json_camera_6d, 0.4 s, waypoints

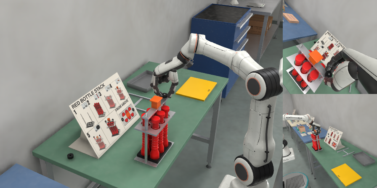R 112 -1 1541, 1 88 47, -97 -10 21, 20, tips 21 44 176, 34 84 177, 10 87 178, -14 58 86, -30 58 77. Base. Camera 1052, 0 -87 -49
{"arm": {"position": [0.112, -0.001, 1.541], "rotation": [-0.229, 0.463, -0.856, -0.973, -0.100, 0.207], "gripper": 0.020, "thumb": [0.021, 0.044, 0.176], "index": [0.034, 0.084, 0.177], "middle": [0.010, 0.087, 0.178], "ring": [-0.014, 0.058, 0.086], "little": [-0.030, 0.058, 0.077]}, "base": [0.000, 0.000, 0.000]}

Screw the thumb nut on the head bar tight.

{"arm": {"position": [0.112, -0.001, 1.541], "rotation": [-0.662, 0.369, -0.653, -0.750, -0.321, 0.578], "gripper": 0.005, "thumb": [0.024, 0.073, 0.166], "index": [0.032, 0.071, 0.173], "middle": [0.009, 0.071, 0.171], "ring": [-0.014, 0.059, 0.080], "little": [-0.030, 0.059, 0.073]}, "base": [0.000, 0.000, 0.000]}
